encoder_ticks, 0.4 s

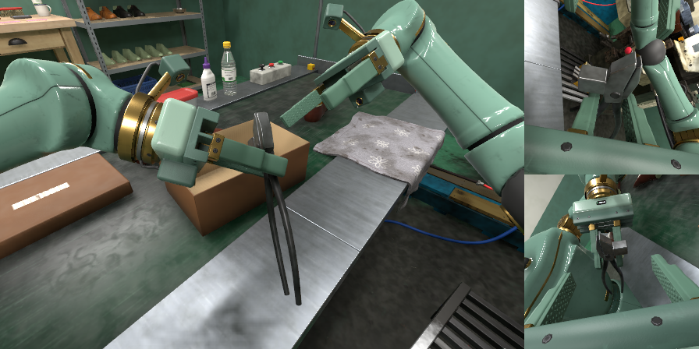R joints 107 20 -48 57 -94 137 -81, 599 -80 983, -57 76 -31, 75 32 -58, 93. L joints 109 40 -69 115 128 -49 34, 529 -25 942, 1 -93 -38, -72 -26 64, 28. Torso joints 75. Head -3 37. Camera 292 -4 1113, 79 -4 -61, -5 -100 0
3271,2281,1501,2692,977,3611,1131,93,3287,2509,1264,3357,3500,1487,2439,28,75,2015,2471

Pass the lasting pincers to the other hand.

3271,2280,1502,2692,978,3611,1131,95,3287,2509,1265,3357,3500,1487,2439,18,75,2015,2471
